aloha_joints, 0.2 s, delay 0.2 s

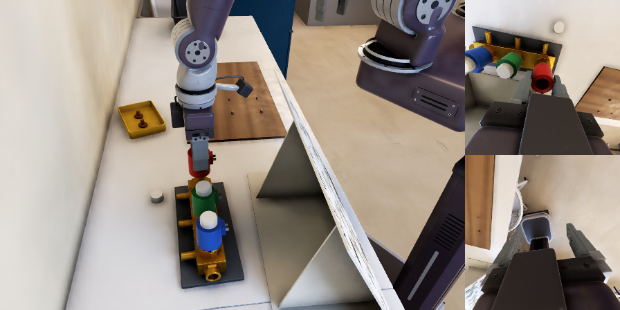R joints -6 23 25 95 0 37 6, 453 -145 217, 0 0 -100, 0 -100 0, 94. L joints 64 27 36 93 0 23 -4, 222 521 130, 0 0 -100, 87 -50 0, 42. Torso joints 786. Base. Camera -235 828 571, 59 -51 -63, -64 -77 2
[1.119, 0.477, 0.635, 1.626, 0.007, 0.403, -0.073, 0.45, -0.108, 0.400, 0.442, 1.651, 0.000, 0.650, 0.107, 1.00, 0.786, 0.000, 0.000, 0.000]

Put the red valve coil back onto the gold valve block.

[1.120, 0.502, 0.644, 1.612, 0.009, 0.381, -0.076, 0.34, -0.108, 0.400, 0.442, 1.651, 0.000, 0.650, 0.108, 1.00, 0.786, 0.000, 0.000, 0.000]
